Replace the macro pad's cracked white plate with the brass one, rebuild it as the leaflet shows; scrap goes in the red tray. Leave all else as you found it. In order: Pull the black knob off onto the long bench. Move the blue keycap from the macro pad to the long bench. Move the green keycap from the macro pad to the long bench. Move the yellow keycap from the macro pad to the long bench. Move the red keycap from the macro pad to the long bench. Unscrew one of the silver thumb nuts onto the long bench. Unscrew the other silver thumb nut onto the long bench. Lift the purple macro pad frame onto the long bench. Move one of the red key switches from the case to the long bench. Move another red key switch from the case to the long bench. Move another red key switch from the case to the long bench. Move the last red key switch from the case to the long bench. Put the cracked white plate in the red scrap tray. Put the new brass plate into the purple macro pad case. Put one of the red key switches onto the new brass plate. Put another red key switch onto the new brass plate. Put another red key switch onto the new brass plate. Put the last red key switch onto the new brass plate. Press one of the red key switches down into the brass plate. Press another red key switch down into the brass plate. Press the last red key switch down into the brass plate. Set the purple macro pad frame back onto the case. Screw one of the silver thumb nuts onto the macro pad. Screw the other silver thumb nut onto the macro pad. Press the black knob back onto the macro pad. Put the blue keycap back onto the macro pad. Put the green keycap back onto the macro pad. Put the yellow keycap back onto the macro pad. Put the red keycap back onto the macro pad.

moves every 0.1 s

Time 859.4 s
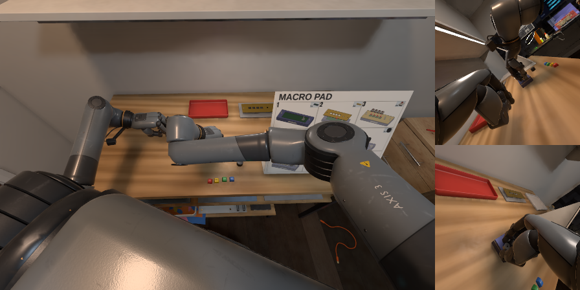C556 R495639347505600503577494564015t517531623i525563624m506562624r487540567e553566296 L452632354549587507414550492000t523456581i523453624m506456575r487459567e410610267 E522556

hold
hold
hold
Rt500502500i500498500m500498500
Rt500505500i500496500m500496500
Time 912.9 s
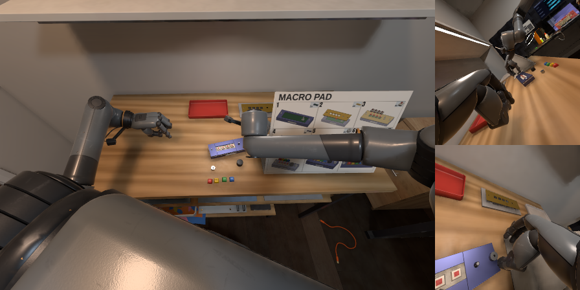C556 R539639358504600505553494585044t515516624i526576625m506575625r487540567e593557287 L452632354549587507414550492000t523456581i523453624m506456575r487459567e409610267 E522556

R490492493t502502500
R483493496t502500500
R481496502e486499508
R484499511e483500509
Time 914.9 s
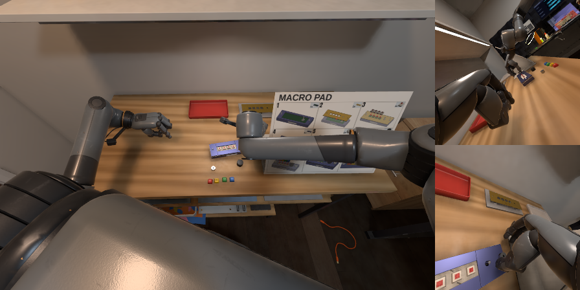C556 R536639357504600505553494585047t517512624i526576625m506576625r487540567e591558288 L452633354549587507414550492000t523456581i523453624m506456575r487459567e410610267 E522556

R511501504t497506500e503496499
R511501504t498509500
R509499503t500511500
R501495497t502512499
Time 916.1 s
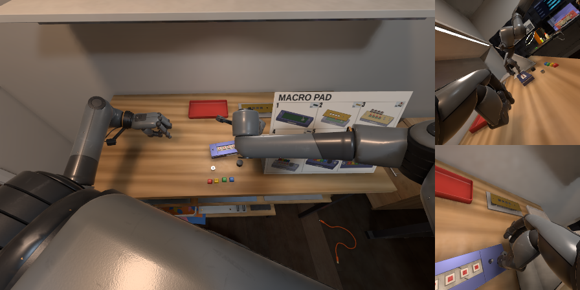C556 R533637357504600505553494585041t517518623i526576625m506576625r487540567e589557289 L452633354549587507414550492000t523456581i523453624m506456575r487459567e409610267 E522556

L500500500
R500500499500501500500t500503500i500497500m500498500
R500500497500504500500t500507499i500495499m500496499r500500498
R500500495500506500500t500505500i500495500m500495500r500499500
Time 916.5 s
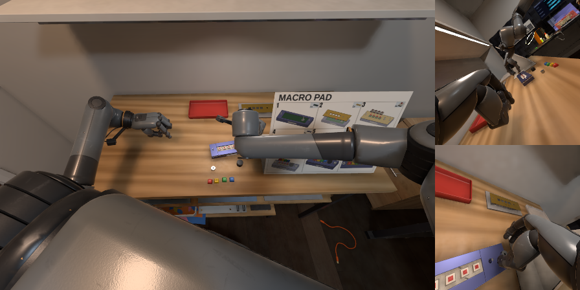C556 R533637356504600505555494583037t517520623i526574625m506574625r487540567e589557289 L452633354549587507414550492000t523456581i523453624m506456575r487459567e409610267 E522556

R499499493500509500500t500502500i500498500m500498500r500499500e495500503
R499500493500509500500t500505499i500497499m500497499r500500499
R499502493500508500500t500502500i500495500m500496500r500501500
R500504495500506500500t500503500i500495500m500495500
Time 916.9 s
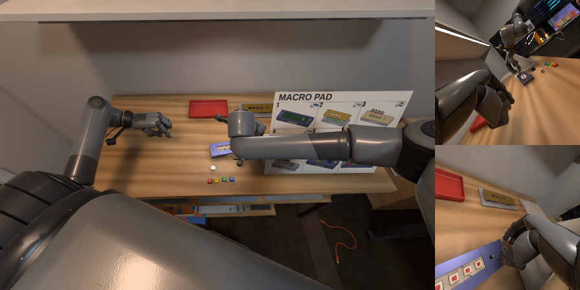C556 R533636353505600505564494577029t517525623i526570624m506570624r487540566e588558290 L452632354549587507414550492000t523456581i523453624m506456575r487459567e409610267 E522556

R500506498t500502501r500500501
R501505500i500497500m500496500
R500504500t500503500
Ri500498500
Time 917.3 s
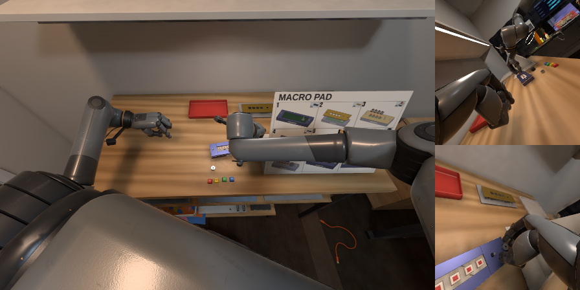C556 R533639353505600504566494574021t517527624i525565625m506565624r487540567e587559290 L452632354549587507414550492000t523456581i523453624m506456575r487459567e409610267 E522556

Rt500506498i500496499m500497499r500500498
Rt500501500i500499500m500499500r500500501
Rt500504499i500498499m500498499r500500499
Rt501506499i500497499m500497499r500500497
Rt500502501i500496501m500496501r500500501
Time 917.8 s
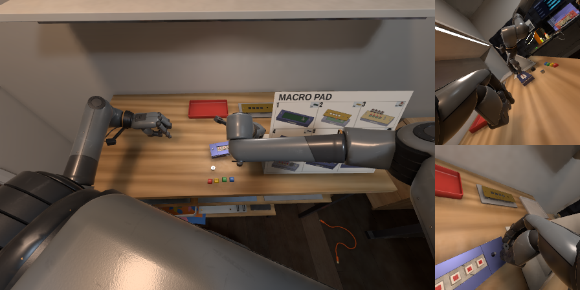C556 R533639352505600504566494574013t517533622i525562624m506562624r487540565e587559290 L452632354549587507414550492000t523456581i523453624m506456575r487459567e409610267 E522556

Rt500501501i500498501m500497501
Rt500495501i500503500m500497501
Rt500496500m500495500
Rm500495500
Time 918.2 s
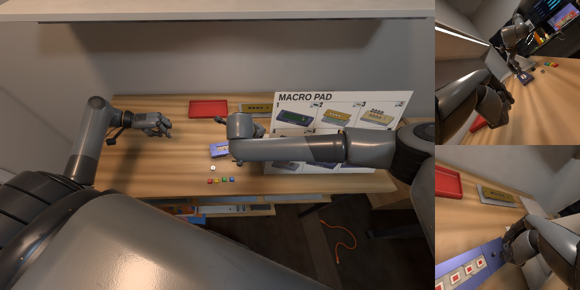C556 R533639353505600504566494574013t517531623i525562625m506558625r487540567e587559290 L452632354549587507414550492000t523456581i523453624m506456575r487459567e409610267 E522556

Rm500497500
Rt500506499i500498500m500499499r500500499
Rt501511497i500495499m500497497r500500497
Rt501514497i499493499m500495497
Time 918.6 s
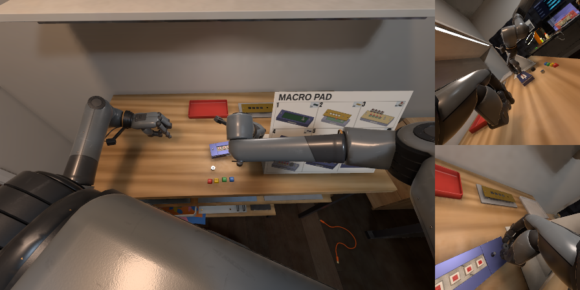C556 R533639352505600504566494574009t517533623i525562624m506556624r487540566e587559290 L452632354549587507414550492000t523456581i523453624m506456575r487459567e409610267 E522556

Rt501509498i500496499m500496498r500500497
Rt501505499i500498499m500498499r500500497
R499500500t501505499i500497499r500500497
R498500500t501506498i500496499m500498499r500500497
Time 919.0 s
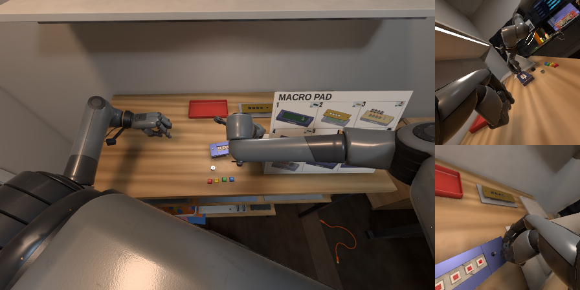C556 R533639352505600504566494574007t517535623i525562624m506555624r487540562e587559290 L452632354549587507414550492000t523456581i523453624m506456575r487459567e409610267 E522556

R495500500m500497499r500500497
R492500499t501507498
R491500498t501508498i500494498m500495498r500501497
R490500497500500500500t501508498i499493498
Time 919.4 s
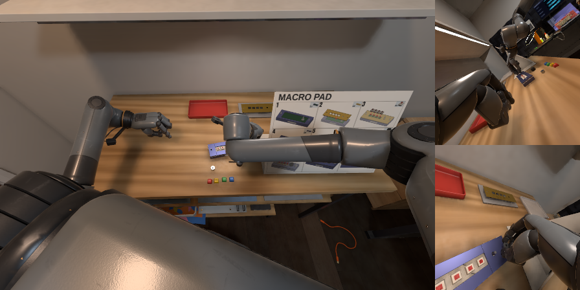C556 R530639352505600504567493574006t517537622i525562624m506555624r487541559e586560290 L452632354549587507414550492000t523456581i523453624m506456575r487459567e409610267 E522556

R489500497
R489500497i499492498m500494498r500501499
R489500498i499491498r500501499
R488500498t502507498
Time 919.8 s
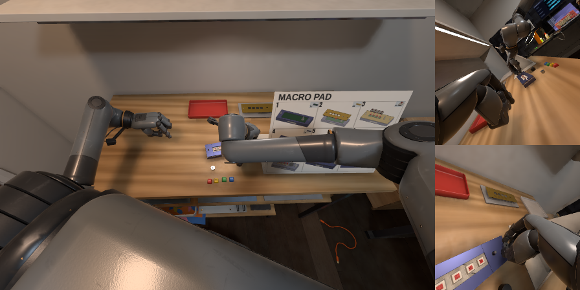C556 R527639352506600505567493574005t516537622i525563625m506554624r487542557e583561291 L452632354549587507414550492000t523456581i523453624m506456575r487459567e409610267 E522556

R488500497t502508497i499490497r500501499
R489500497t502508498
R491500497
R492500497
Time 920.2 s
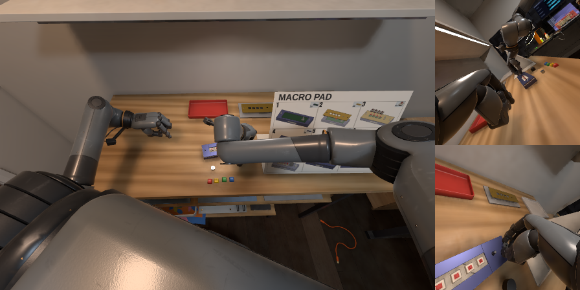C556 R524639351505600505567493574004t517537622i525562625m506554624r486543556e581561292 L452632354549587507414550492000t523456581i523453624m506456575r487459567e409610267 E522556

R492500498
R493500498
Rt502510497i499490497e497497502
hold
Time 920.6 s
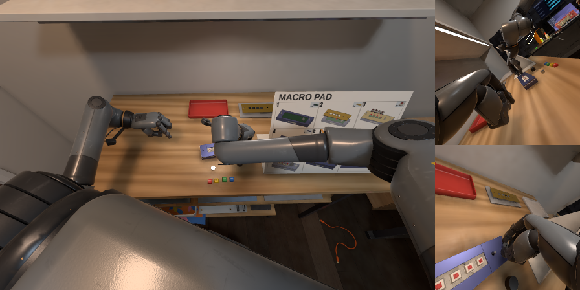C556 R523639350505600505567493574004t517537623i525562625m506553624r486543556e580561293 L452632354549587507414550492000t523456581i523453624m506456575r487459567e409610267 E522556

hold
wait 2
R499500500t502508497i499491497
R499500500500496500500t502508498
R499500499500492500500i499490497m500497499
